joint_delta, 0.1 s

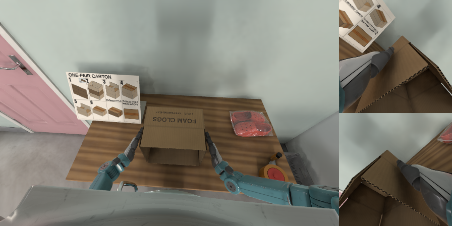R joints 24 34 -92 68 68 49 75, 368 -93 938, 25 97 -3, 96 -26 -14, 31, tips 56 104 74, 27 144 97, 4 155 100. L joints -10 2 3 68 116 -48 -34, 368 105 939, 24 -97 -3, -96 -24 14, 31, tips 55 -104 74, 27 -144 96, 4 -155 100. Torso joints 520. Base. Head 4 54. Camera 92 5 1567, 59 4 -81, 7 -100 0

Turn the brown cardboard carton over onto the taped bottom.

R516563512633582389459497t500500500i501503494m500494507 L462575411631437618708498t500500500i502497494m500504505 B500500500 E499500
